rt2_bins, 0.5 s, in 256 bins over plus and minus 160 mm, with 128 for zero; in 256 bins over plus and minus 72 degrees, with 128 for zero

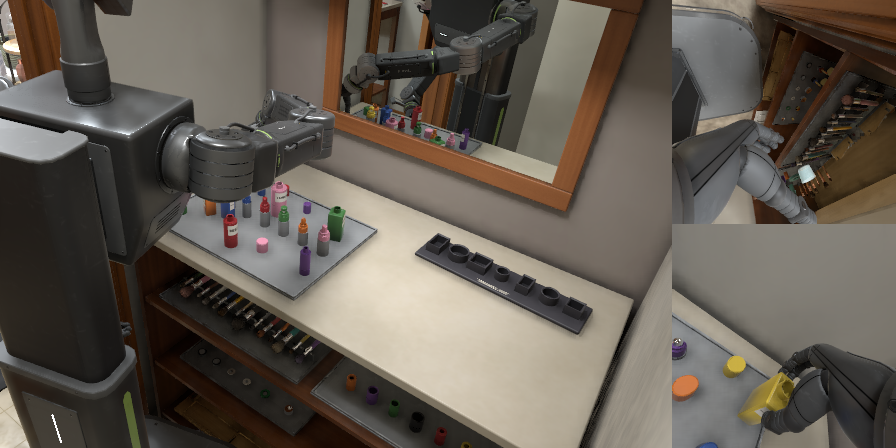R 632 18 908, 0 0 -100, 41 91 0, 45, tips 13 10 105, 20 68 106, 5 67 105, -8 34 56, -18 33 50. L 147 115 714, 64 -73 22, -5 25 97, 81, tips 13 10 103, 18 -89 104, 3 -90 105, -11 -90 102, -24 -88 86. Base. Camera -605 -594 1621, 80 23 -56, 32 -94 8

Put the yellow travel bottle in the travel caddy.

0 126 117 154 128 128 126 166 128 133 127 128 125 128 128 126 127 128 128 127 128 128 127 128 128 128 128 128 128 0 128 128 128 128 128 128 128 128 128 128 128 128 128 128 128 128 128 128
